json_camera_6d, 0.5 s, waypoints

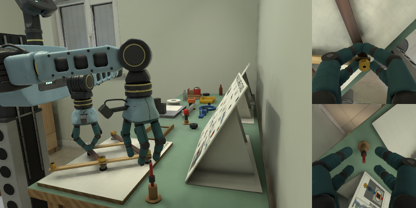R -30 113 517, 5 98 20, -53 -14 83, 35, tips 19 -26 131, 19 26 131, -19 26 131, -19 -27 131. L -235 143 780, 5 98 20, -96 10 -25, 0, tips 18 4 131, 19 -7 131, -19 -15 131, -19 17 131. Base. Camera 326, -5 -98 -20
{"right": {"position": [-0.030, 0.113, 0.517], "rotation": [-0.843, 0.148, -0.517, -0.535, -0.139, 0.833], "gripper": 0.035, "thumb": [0.019, -0.026, 0.131], "index": [0.019, 0.026, 0.131], "middle": [-0.019, 0.026, 0.131], "ring": [-0.019, -0.027, 0.131]}, "left": {"position": [-0.235, 0.143, 0.780], "rotation": [0.262, 0.183, -0.947, -0.963, 0.104, -0.247], "gripper": 0.000, "thumb": [0.018, 0.004, 0.131], "index": [0.019, -0.007, 0.131], "middle": [-0.019, -0.015, 0.131], "ring": [-0.019, 0.017, 0.131]}, "base": [0.000, 0.000, 0.000]}

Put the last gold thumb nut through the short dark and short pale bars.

{"right": {"position": [-0.030, 0.114, 0.517], "rotation": [-0.843, 0.147, -0.517, -0.535, -0.138, 0.833], "gripper": 0.035, "thumb": [0.019, -0.026, 0.131], "index": [0.019, 0.026, 0.131], "middle": [-0.019, 0.026, 0.131], "ring": [-0.019, -0.027, 0.131]}, "left": {"position": [-0.241, 0.145, 0.780], "rotation": [-0.017, 0.199, -0.980, -0.999, 0.046, 0.027], "gripper": 0.000, "thumb": [0.018, -0.006, 0.126], "index": [0.019, 0.008, 0.123], "middle": [-0.019, 0.000, 0.124], "ring": [-0.019, 0.001, 0.124]}, "base": [0.000, 0.000, 0.000]}
